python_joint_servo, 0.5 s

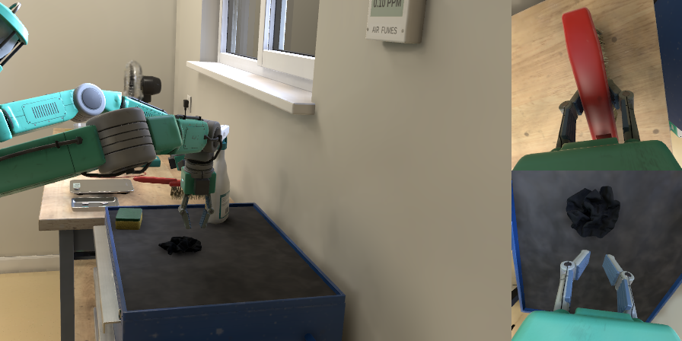R joints 109 10 72 74 -64 -76 -33, 568 -19 1049, 0 12 -99, 100 3 0, 24. L joints 109 36 13 40 -17 -55 -30, 673 621 949, 25 -2 -97, -9 -100 0, 26. Torso joints 342. Base. Camera 300 -1352 1506, 28 93 -23, 96 -28 6
right.servo_j([1.909, 0.172, 1.249, 1.294, -1.115, -1.320, -0.577])
right.gripper.move(0.024)
left.servo_j([1.896, 0.621, 0.220, 0.693, -0.292, -0.963, -0.525])
left.gripper.move(0.026)
torso.move(0.342)
base.move(0.000, 0.000, 0.000)

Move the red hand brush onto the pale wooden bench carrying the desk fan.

right.servo_j([1.910, 0.173, 1.249, 1.295, -1.115, -1.319, -0.576])
left.servo_j([1.876, 0.622, 0.224, 0.695, -0.287, -0.944, -0.529])
left.gripper.move(0.000)
